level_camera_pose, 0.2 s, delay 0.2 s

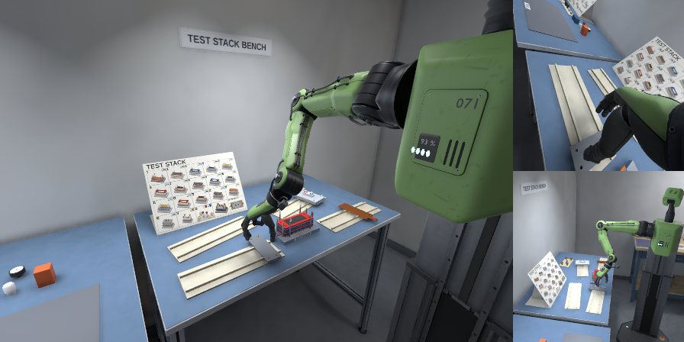R 15 460 665, 9 100 -2, -94 9 34, 69, tips 15 5 125, 24 89 125, 6 89 126, -10 40 66. Base. Camera 559, 0 32 95, 100 -1 0
R504615416509600498406509534069t500500500i500500500m500500500r500500500 B500500500

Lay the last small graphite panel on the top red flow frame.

R502625419516599496402516493070
